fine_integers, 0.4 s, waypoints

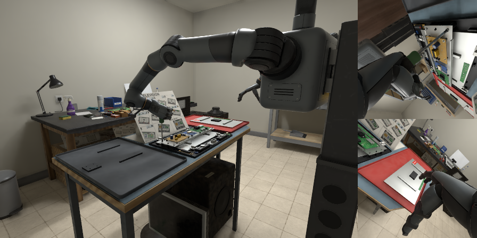R 469 -514 184, 0 0 -100, 98 21 0, 96, tips 17 -26 116, 31 121 114, 6 122 115, -20 122 111. L 596 129 169, 16 -96 -24, 94 7 34, 0, tips 23 -35 94, 25 -43 67, 6 -38 65, -13 -35 58. Base. Camera -163 804 370, 70 -68 -22, -70 -72 -1
46871,-51425,18355,19736,24436,40,9600,1650,-2642,11587,3075,12084,11382,560,12229,11503,-1955,12189,11126,59593,12896,16934,14485,11954,-7289,0,2270,-3548,9366,2474,-4318,6748,560,-3839,6538,-1284,-3538,5839,0,0,0

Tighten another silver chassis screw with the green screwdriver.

46949,-51526,18327,19745,24440,31,9600,1633,-2977,11407,3029,12052,11436,560,12227,11508,-1995,12169,11135,59814,12820,17443,14196,12141,-7267,0,2267,-3610,9368,2478,-4513,6387,560,-3957,5849,-1286,-3764,5809,0,16,-2
